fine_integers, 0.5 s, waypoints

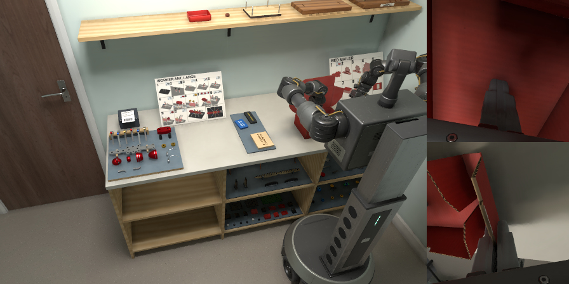R 486 -254 910, -13 35 -93, -4 -93 -35, 2. L 495 -26 819, 0 -14 -99, 100 -4 0, 0. Base. Camera -801 983 2037, 72 -20 -66, -27 -96 0
48625,-25428,91050,-27724,278,1938,231,49511,-2597,81922,21933,20974,-1552,0,0,0,0

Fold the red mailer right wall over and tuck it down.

48720,-23282,91840,-28266,391,1575,2834,49534,-2322,80923,21986,21040,-1463,12,-3,-2,4
